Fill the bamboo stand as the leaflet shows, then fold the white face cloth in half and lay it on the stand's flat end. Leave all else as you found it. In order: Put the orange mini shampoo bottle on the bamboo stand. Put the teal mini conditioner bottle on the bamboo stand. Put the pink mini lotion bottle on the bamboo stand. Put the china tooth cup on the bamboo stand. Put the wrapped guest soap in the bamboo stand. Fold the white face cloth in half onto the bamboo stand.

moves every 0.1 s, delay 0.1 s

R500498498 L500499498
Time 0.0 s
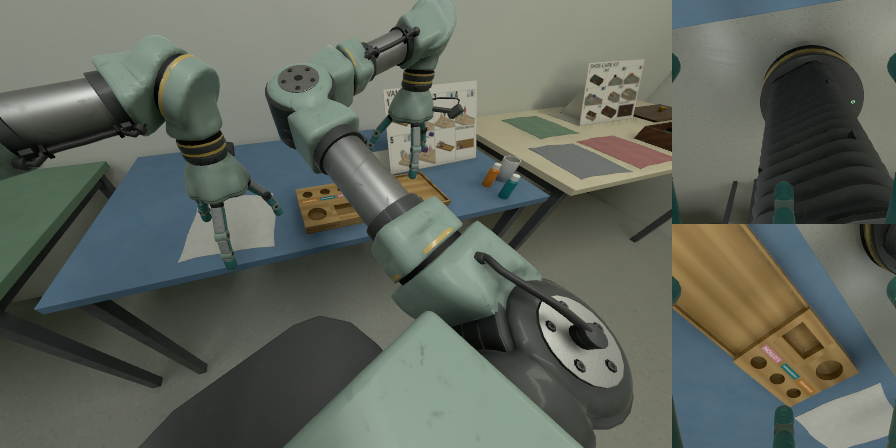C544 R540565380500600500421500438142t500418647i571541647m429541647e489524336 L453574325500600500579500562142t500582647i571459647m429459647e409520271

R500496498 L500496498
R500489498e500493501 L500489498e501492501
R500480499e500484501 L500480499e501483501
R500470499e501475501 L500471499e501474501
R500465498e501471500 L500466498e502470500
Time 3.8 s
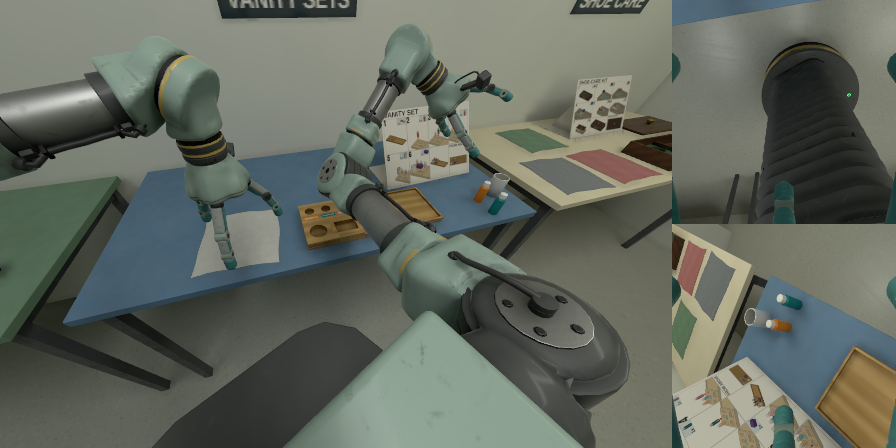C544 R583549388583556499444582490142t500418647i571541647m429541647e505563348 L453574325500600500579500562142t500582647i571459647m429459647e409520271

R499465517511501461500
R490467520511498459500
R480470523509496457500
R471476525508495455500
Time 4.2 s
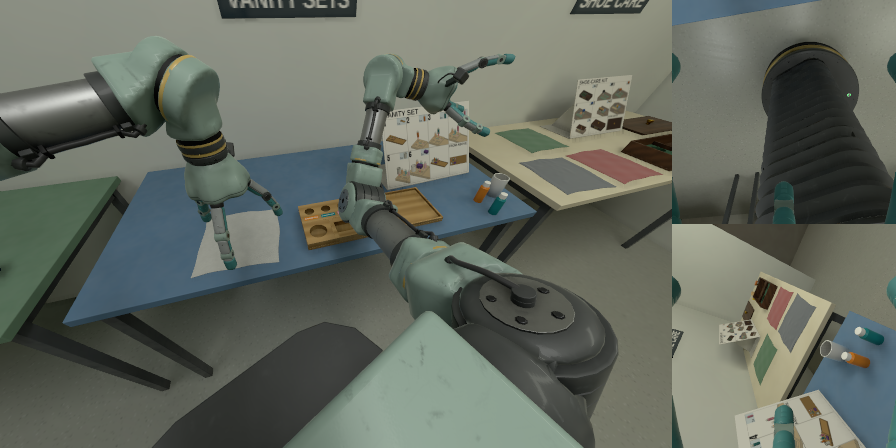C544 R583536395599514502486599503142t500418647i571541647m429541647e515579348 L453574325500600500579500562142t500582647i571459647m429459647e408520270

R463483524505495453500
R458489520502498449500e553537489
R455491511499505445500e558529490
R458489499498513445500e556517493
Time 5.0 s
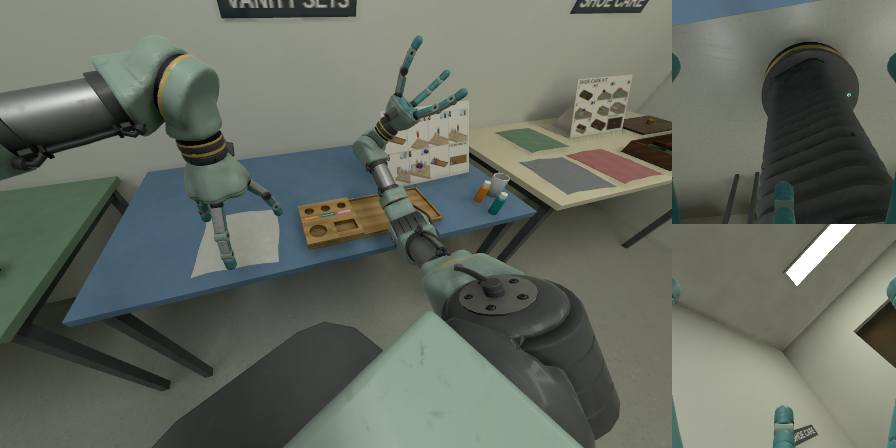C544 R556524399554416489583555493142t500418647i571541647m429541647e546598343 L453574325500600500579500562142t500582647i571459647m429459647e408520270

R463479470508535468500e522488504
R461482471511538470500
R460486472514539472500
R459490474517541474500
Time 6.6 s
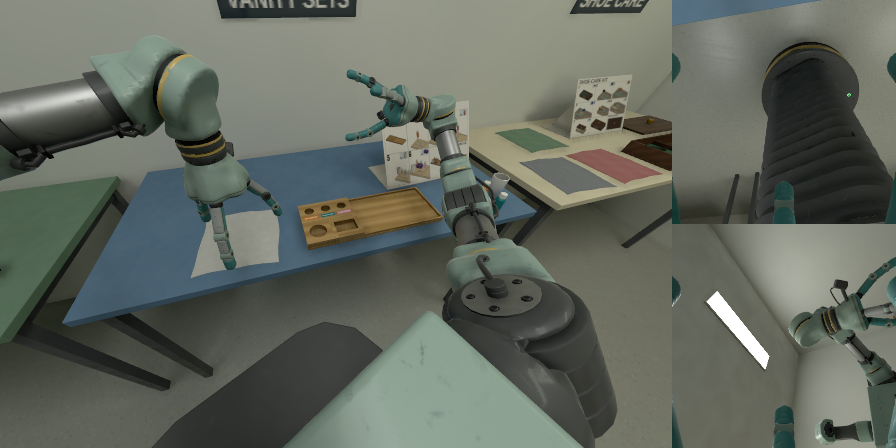C544 R513540393405486473516553417142t500418647i571541647m429541647e574579346 L453574325500600500579500562142t500582647i571459647m429459647e408520270

R524535535530522467500e516479499
R530534534528519464500e516476499
R534531531524515461500e515471500
R533525523517512460500e513468501
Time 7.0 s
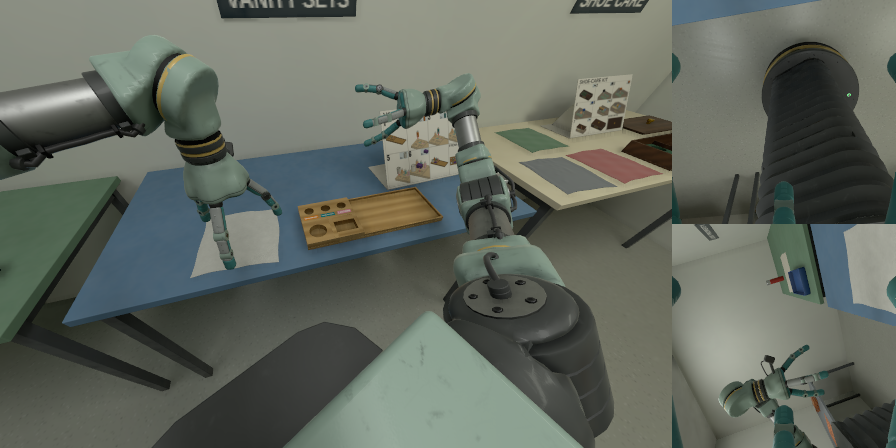C544 R520554406404528500522572434142t500418647i571541647m429541647e580573345 L453574325500600500579500562142t500582647i571459647m429459647e408520270

R527519514509509464500e511467501
R521514505503507470500e508472501
R517512500499505475500e507473500
R517511497496505479500e506477499
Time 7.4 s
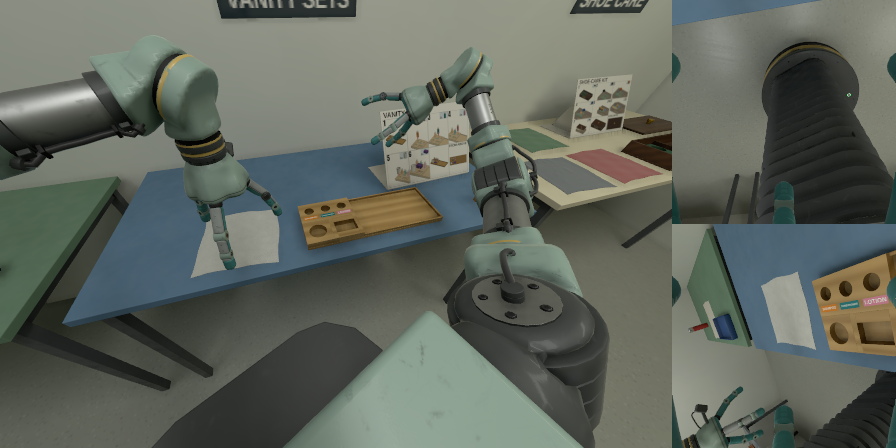C544 R530562412423563513544566439142t500418647i571541647m429541647e584562345 L453574325500600500579500562142t500582647i571459647m429459647e408520270

R518510495495506480500e506479498
R521511494495507482500e507482498
R522511494495507482500e507484496
R525512494495507483500e506486497
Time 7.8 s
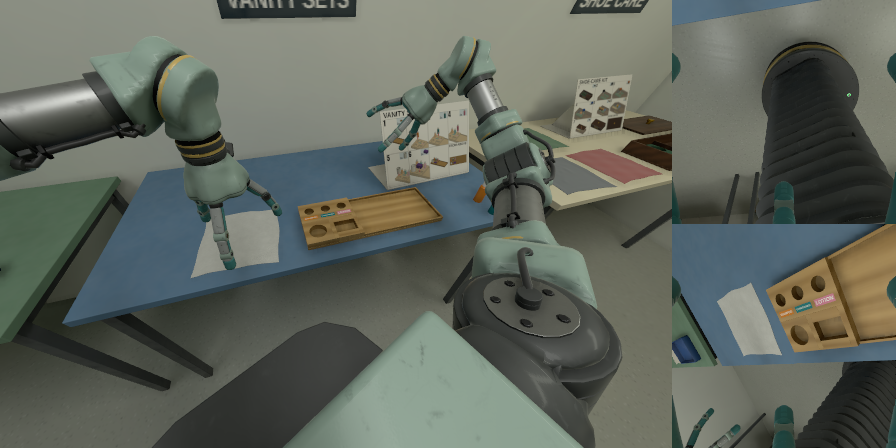C544 R537567411441579514553552433142t500418647i571541647m429541647e587555344 L453574325500600500579500562142t500582647i571459647m429459647e408520270

R526512494495507484500e506487497
R528512493495508485500e506488496 Le502500501
R529512493495508486500e506490496
R530512492495508487500e507490495 Le503500502
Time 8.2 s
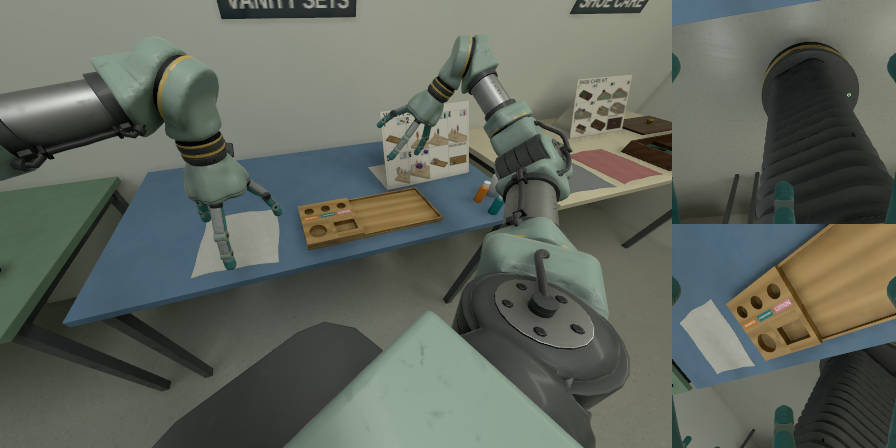C544 R546572410457589514555538426142t500418647i571541647m429541647e591551342 L453574325500600500579500562142t500582647i571459647m429459647e408520270

R529512491495508488500e506490496
R529512491495508488500e506492496
R529511491495508489500e505495496
R528511490495508489500e505495495
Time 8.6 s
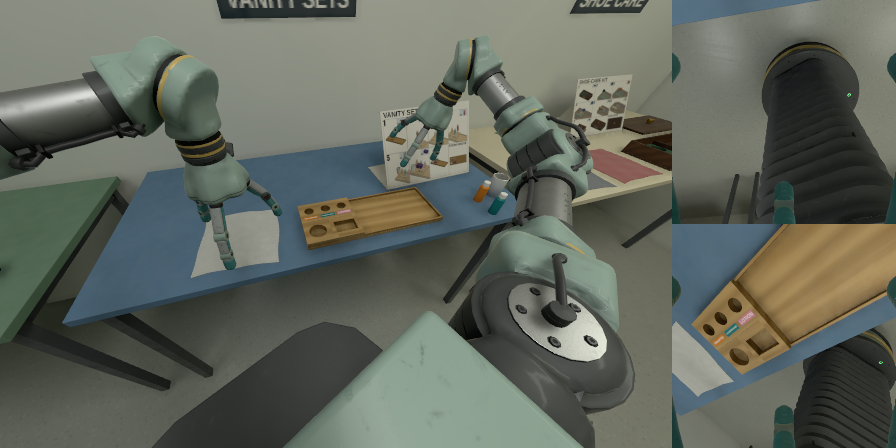C544 R556576408472595512552525419142t500418647i571541647m429541647e594547340 L453574325500600500579500562142t500582647i571459647m429459647e408520270

R527511490495508490500e505495495
R525511490495507491500
R524510490496507492500
R523510490496506492500
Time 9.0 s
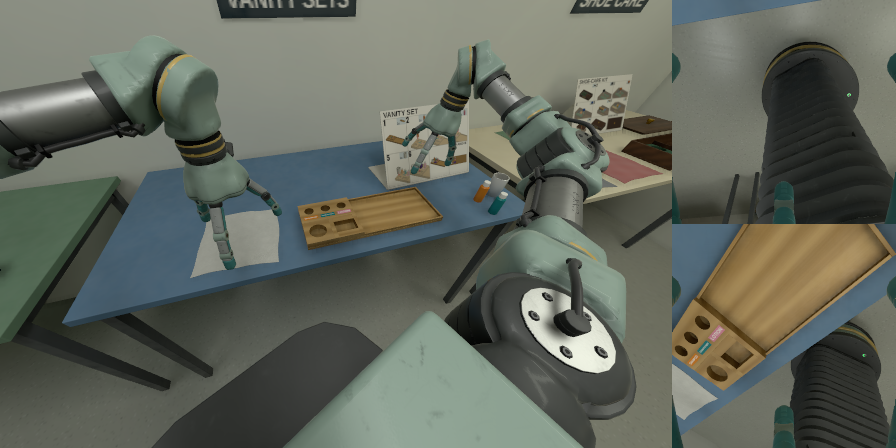C544 R566580405484598508547515413142t500418647i571541647m429541647e597546337 L453574325500600500579500562142t500582647i571459647m429459647e408520270

R521509490496506493500
R519509490496505494500
R518508491497505494500e503498497
R516507491497504495500e502497497
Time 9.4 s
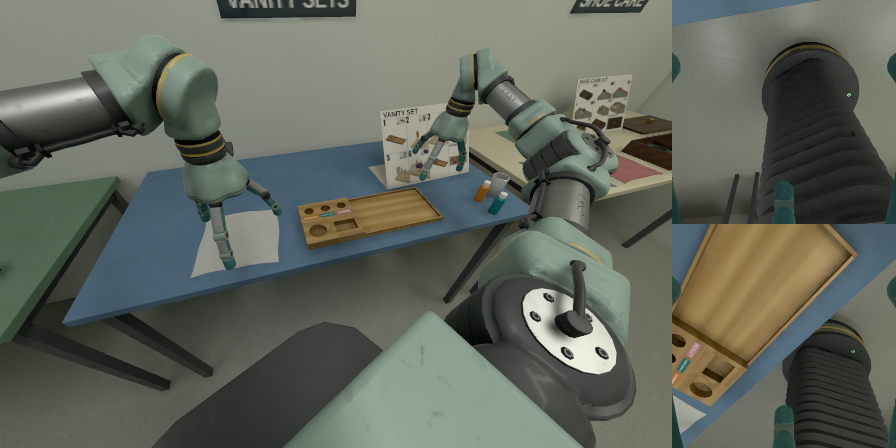C544 R573584403492600504542508410142t500418647i571541647m429541647e599546336 L453574325500600500579500562142t500582647i571459647m429459647e408520270

R514505492497504495500e501497498
R512505493498504496500e501499499
R510504493498503497500
R508503494498502498500
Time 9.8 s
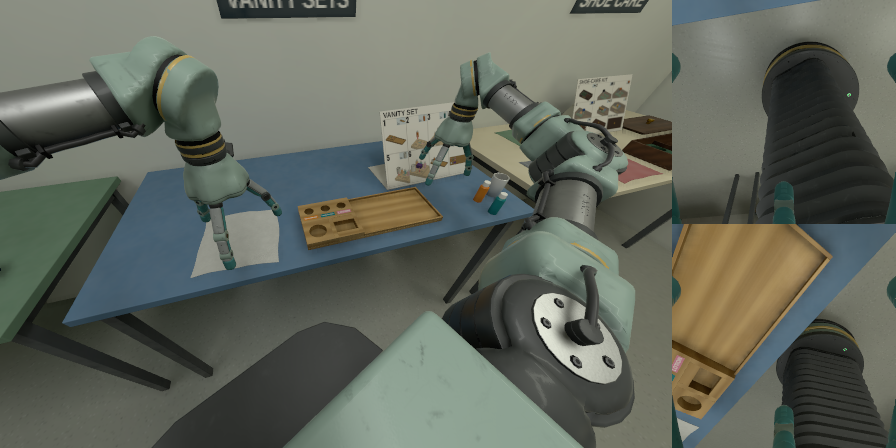C544 R578587401497600502538502408142t500418647i571541647m429541647e601546334 L453574325500600500579500562142t500582647i571459647m429459647e408520270

R507502495499502498500
R505501496499502498500
R503500497
hold
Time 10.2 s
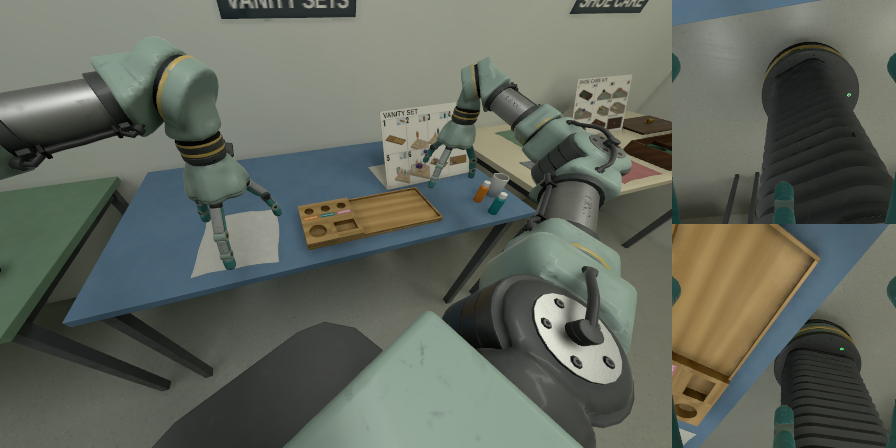C544 R581588399500600500536500407142t500418647i571541647m429541647e602546334 L453574325500600500579500562142t500582647i571459647m429459647e408520270

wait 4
R499497497
R499496496
hold
hold
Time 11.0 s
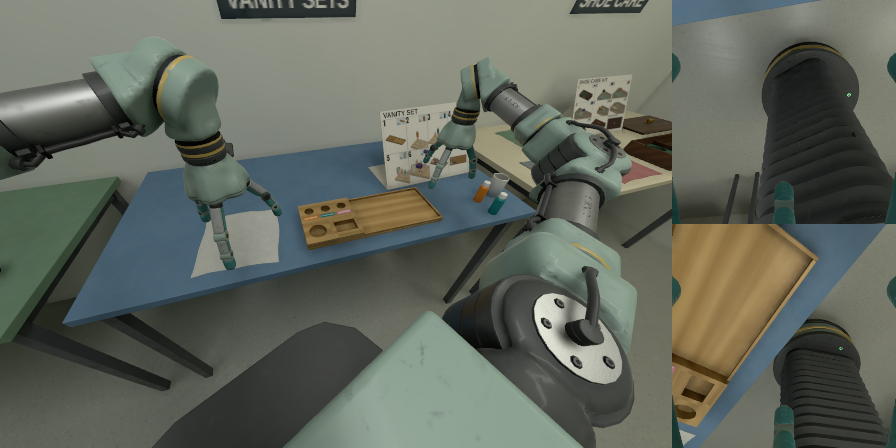C544 R581588399500600500536500407142t500418647i571541647m429541647e602546333 L453574325500600500579500562142t500582647i571459647m429459647e408520270

hold
hold
B502497498
B506488493
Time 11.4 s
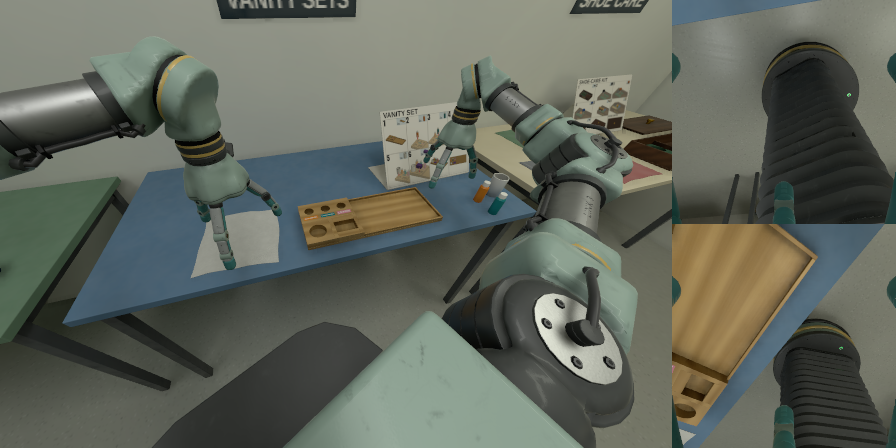C544 R581588399500600500536500407142t500418647i571541647m429541647e602546333 L453574325500600500579500562142t500582647i571459647m429459647e408520270

B512476486
B518465479
B523456473
B526450469
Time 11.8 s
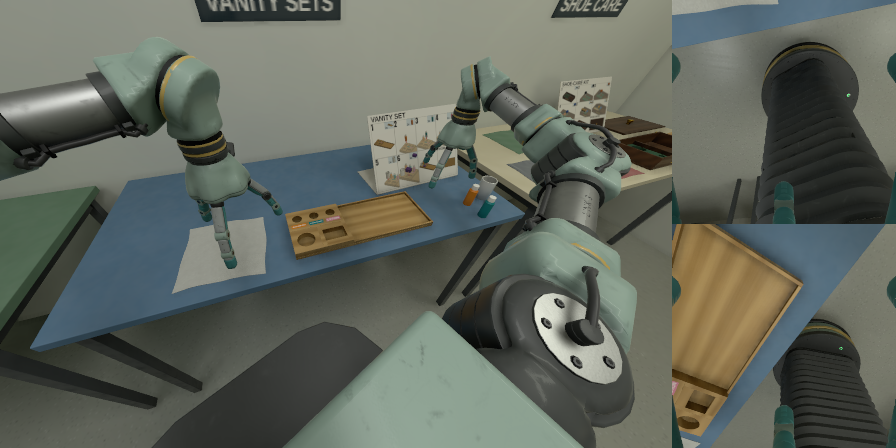C544 R581587400500600500536500407142t500418647i571541647m429541647e600546334 L453574326500600500579500562142t500582647i571459647m429459647e408520269

B527447467
B527447468
B525449469
B522455472
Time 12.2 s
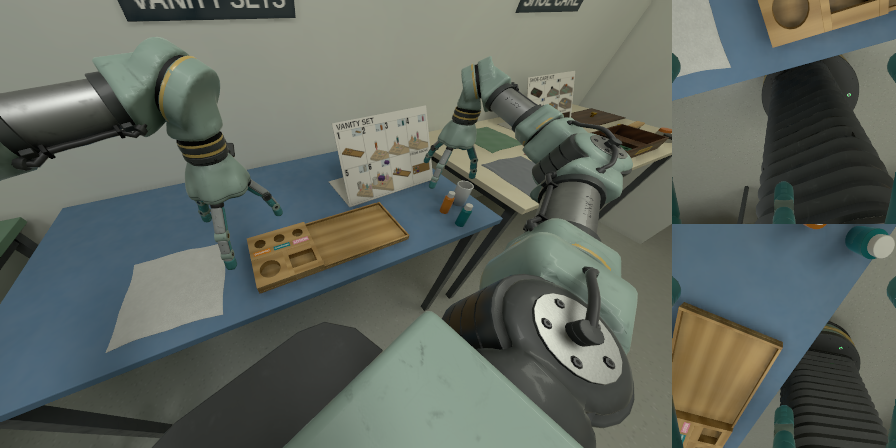C545 R581588398500600500536500407142t500418647i571541647m429541647e599546331 L453574325500600500579500562142t500582647i571459647m429459647e406520266

B519463477
B514474484
B508486492
hold
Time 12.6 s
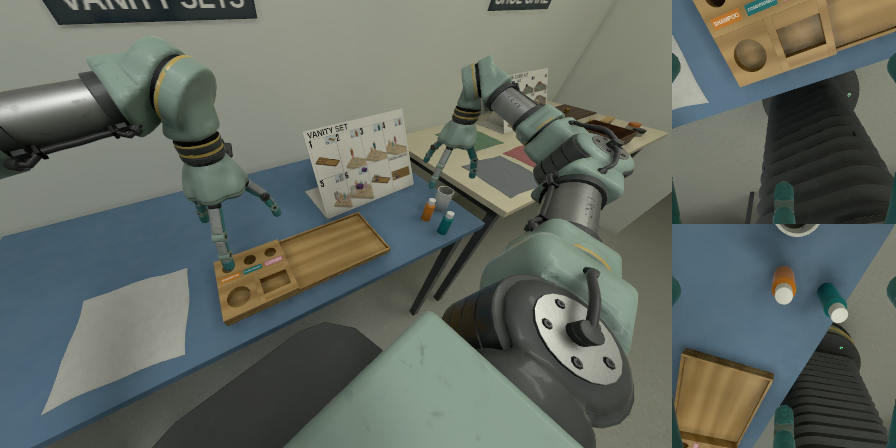C545 R580589398500600499536500407142t500418647i571541647m429541647e600546330 L452574324500600499579501562142t500582647i571459647m429459647e406520267

hold
hold
hold
hold
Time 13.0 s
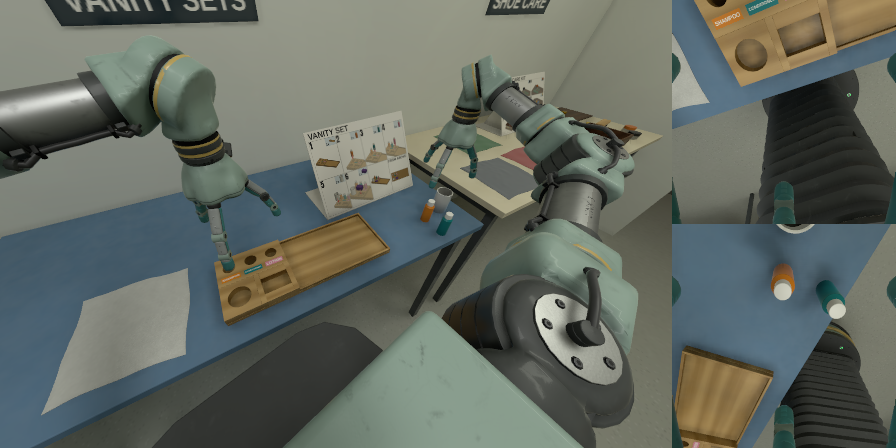C544 R581587399500600500536500407142t500418647i571541647m429541647e603546334 L453574325500600500579500562142t500582647i571459647m429459647e408520271

hold
hold
hold
hold
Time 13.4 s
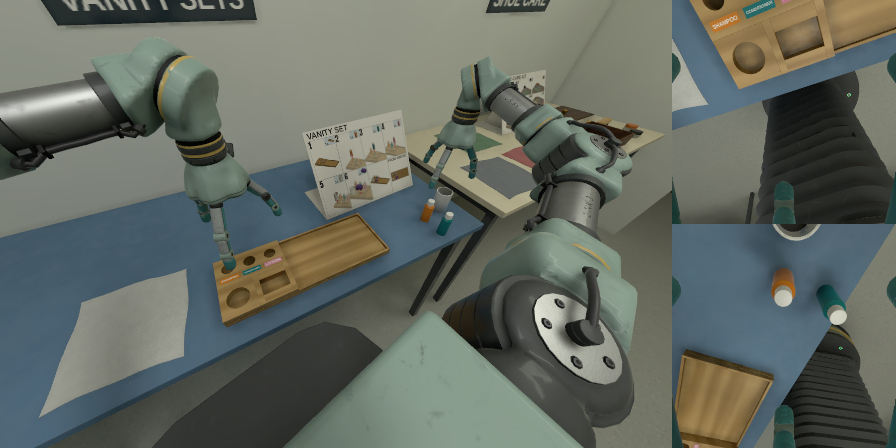C544 R581588399500600500536500407142t500418647i571541647m429541647e602546333 L453574325500600500579500562142t500582647i571459647m429459647e408520270

hold
hold
hold
Rt500508500i493496500m507496500 L496500494500498500500t500492500i493504500m507504500
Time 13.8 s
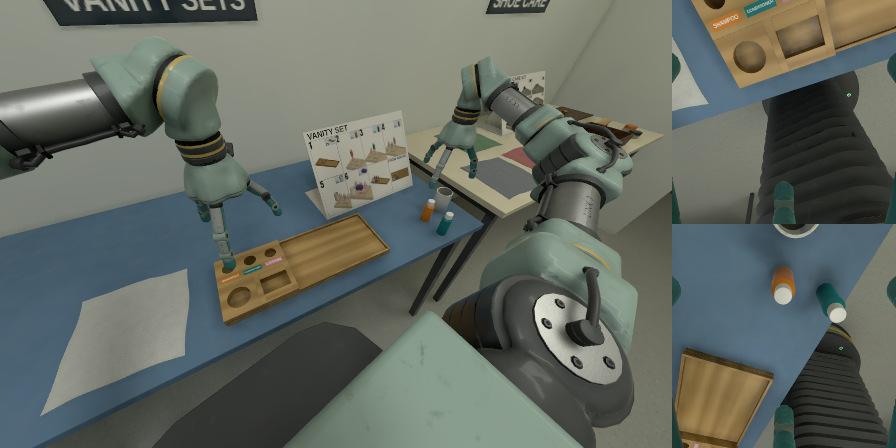C544 R581588399500600500536500407142t500418647i571541647m429541647e602546333 L453574325500600500579500562142t500582647i571459647m429459647e408520270

Rt500512500i490494500m510494500 L490501487500496500500t500488500i489506500m511506500
R499499497t500511500i490494500m510494500 L479503474500491500500t500489500i490506500m510506500
R499500497t500509499i491495499m509495499 L470505463500487500500t500491500i491505500m509505500
R499502498t500506500i491495500m509495500 L461507454500484500500t500494500i490506500m510506500
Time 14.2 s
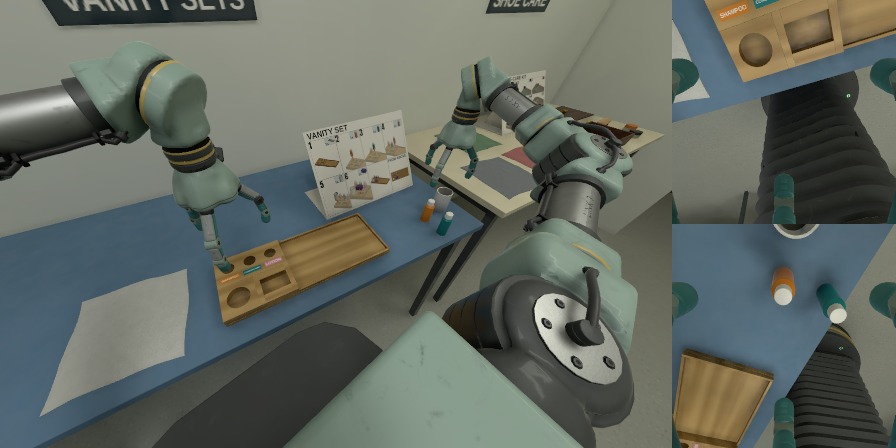C544 R580588399500600500536500407124t500430647i560535647m440535647e602546333 L449575320500600500575500566124t500570647i560465647m440465647e404520268

R499503498t500505500i490495500m510495500 L456509449500481500500t500495500i490506500m510506500
R499505498500499500500t500505500i490494500m510494500 L454509446500480500500t500495500i491505500m509505500
R499506498t500507500i490494500m510494500 L454509444500479500500t500493500i490506500m510506500
R499507498t500508500i490494500m510494500 L454509444499479500500t500492500i490506500m510506500e458515447
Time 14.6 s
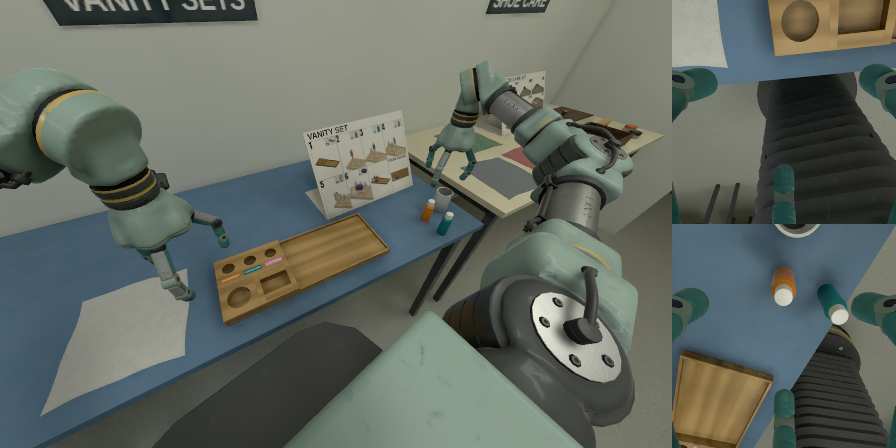C544 R580590399500600500536500407102t500437647i549529647m451529647e602546333 L435578304500600501559500581103t500563647i550471647m450471647e388523254

R499508498t500508500i491495500m509495500 L453509444499479500500t500492500i490506500m510506500e461517444
R499510498500499500500t500508500i496498500m504498500 L453509445499479500500t500492500i490506500m510506500e465515440
R499511498t500508500i497498500m503498500 L453509445500480500500t500492500i490506500m510506500e469514436
R500512498501499500500t500509500 L454510444500480500500t500491500i489506500m511506500
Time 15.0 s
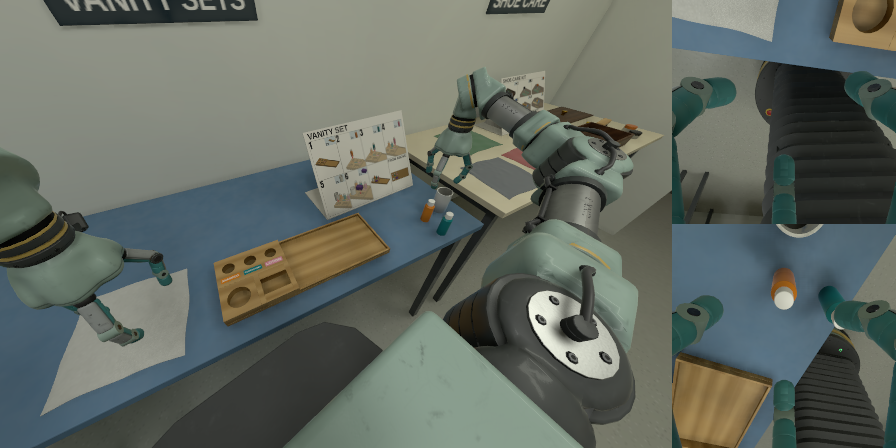C544 R580593399500600500537500407082t500447647i541524647m459524647e603547333 L419581285500600501537500593078t500553647i538478647m462478647e375528235

R500513498501499500500t500501500i494496499m506496499 L454510444499479500500t500491500i489506500m511506500
R500513499t500512498i481489495m519489495 L454509444499479500500t500488500i495503500m505503500
R500514499500498500500t500504499i496498499m504498499 L454509445499480500500t500488500i496502500m504502500
R500513499t500502500i505503501m495503501 L456508448500481500500t500487500
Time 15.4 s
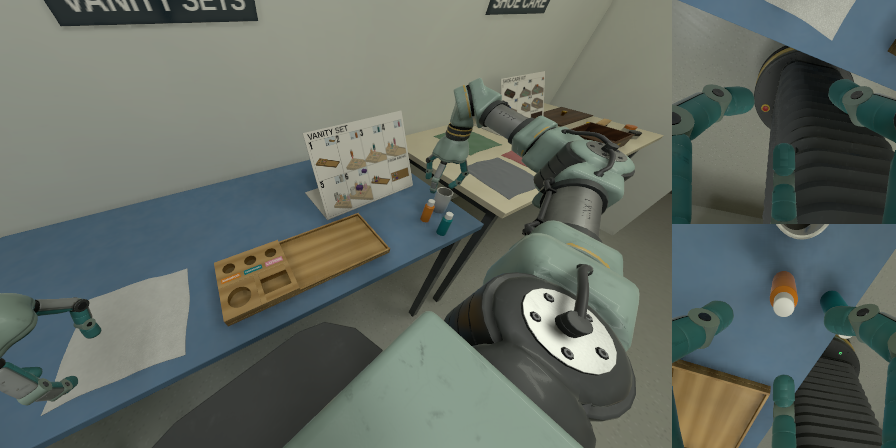C544 R580599399500600500538500407060t500456646i530517645m470517645e604548332 L404585267500600500514500599054t500541647i528484647m472484647e367533211

R500512498t500497501 L459508452500483500500t500496499i493504498m507504498
R500511499i507504501m493504501 L468506462500486501500t500488495i482511492m518511492
R500510499500499500500 L478504473499490501500t500495499i495503499m504503499
R500509499 L488502485t500498501i505497502m495497502
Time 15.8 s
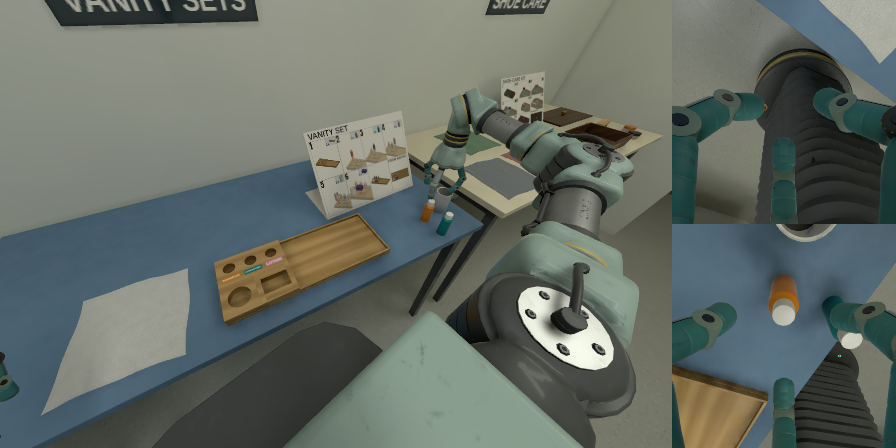C544 R580603399500600500539500408073t500455647i539522647m461522647e604549333 L391588253500600501495499600030t500529645i517490643m483490643e366537189

R500508499 Li510494504m490494504
R500507499
R500505499
R500503498
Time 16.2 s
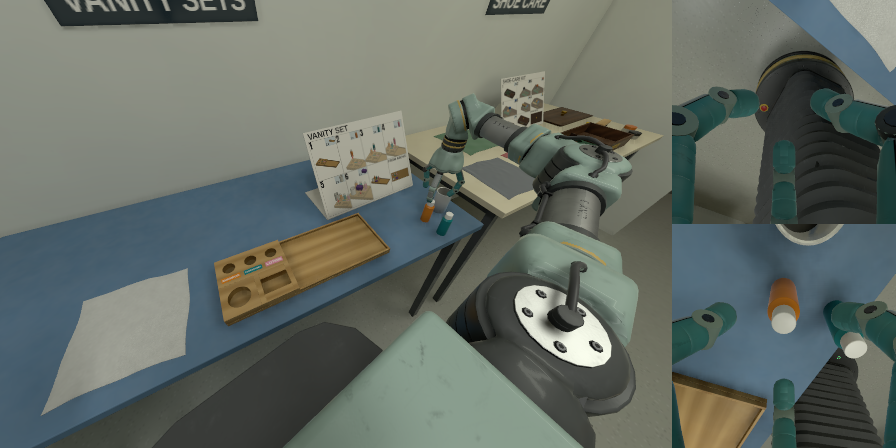C544 R580606399500600500540499408074t500455647i539523646m461523646e604549332 L389588250500600500492500600042t500530647i525486647m475486647e366538184

R500502498501499500500
hold
R500500499
hold
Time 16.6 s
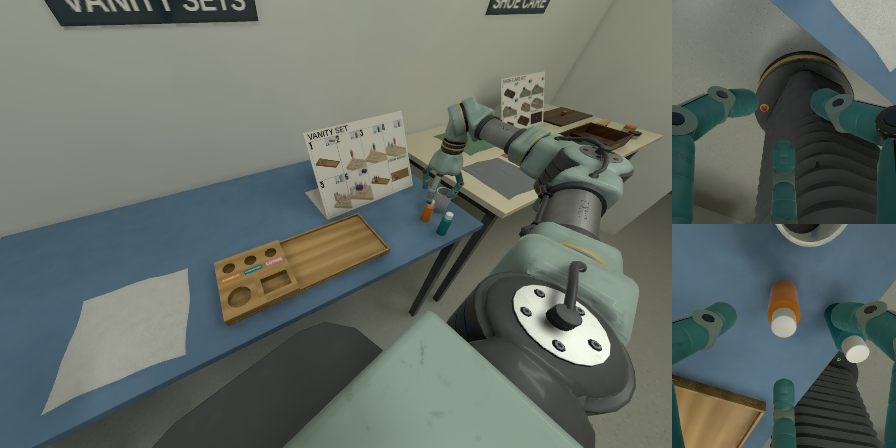C544 R580608399500600500541500409074t500455647i539523646m461523646e604550332 L389588250500600500492500600043t500530647i525485647m474485647e366538184

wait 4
L500498498
L500498497
hold
hold
